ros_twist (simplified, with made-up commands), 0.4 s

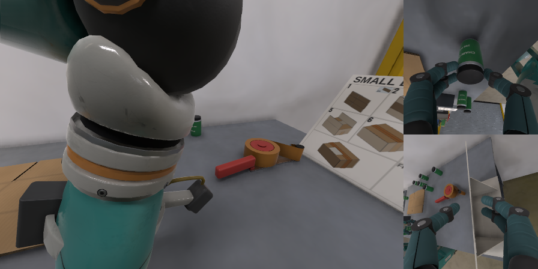R 501 -585 1086, 49 53 -69, 22 -84 -49, 37, tips 0 -28 145, 12 26 147, -12 26 147. L 244 101 877, -19 36 -91, -88 -47 0, 41, tips 0 30 145, 12 -29 146, -12 -29 146. Base. Head 0 26. Camera 200 0 1070, 90 0 -44, 0 -100 0

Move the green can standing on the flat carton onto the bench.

right_twist: {linear: {x: 0.000, y: 0.000, z: 0.000}, angular: {x: 0.00, y: 0.00, z: 0.00}}
right_gripper: {position: 0.037}
right_thumb: {thumb_x: 0.000, thumb_y: 0.000, thumb_z: 0.000}
right_index: {index_x: 0.000, index_y: 0.000, index_z: 0.000}
right_middle: {middle_x: 0.000, middle_y: 0.000, middle_z: 0.000}
left_twist: {linear: {x: -0.001, y: 0.001, z: -0.026}, angular: {x: 0.00, y: 0.00, z: 0.00}}
left_gripper: {position: 0.026}
left_thumb: {thumb_x: 0.000, thumb_y: 0.000, thumb_z: 0.000}
left_index: {index_x: 0.000, index_y: 0.000, index_z: 0.000}
left_middle: {middle_x: 0.000, middle_y: 0.000, middle_z: 0.000}
cmd_vel: {linear: {x: 0.000, y: 0.000}, angular: {z: 0.000}}
head: {pan: 0.00, tilt: 0.00}
